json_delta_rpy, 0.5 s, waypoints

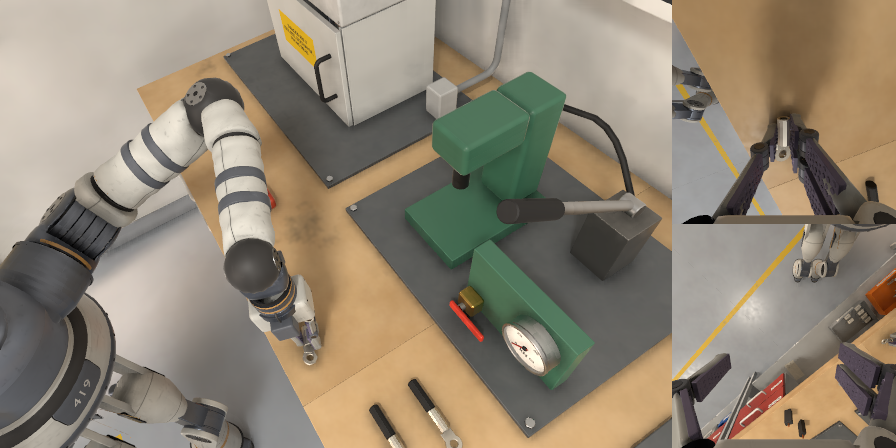R 345 -220 277, 0 0 -100, 0 100 0, 120. L 400 173 24, 10 5 -99, 90 42 11, 14. Camera 620 -94 738, -25 55 -79, 96 25 -13

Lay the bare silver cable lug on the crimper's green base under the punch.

{"right": {"position": {"x": -0.2, "y": 0.1, "z": 0.3}}, "left": {"position": {"x": 38.3, "y": 55.7, "z": 53.0}, "rotation": {"roll": 5.4, "pitch": -9.4, "yaw": 6.6}, "grip": 0.00}}
